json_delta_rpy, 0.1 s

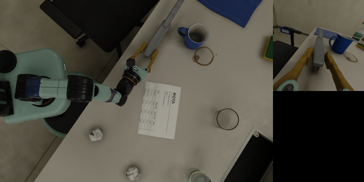R 489 82 56, 67 72 -19, 73 -68 0, 35. Camera 397 -168 1000, 1 11 -99, 98 -19 -1

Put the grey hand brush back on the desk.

{"arm": {"grip": 0.70}}
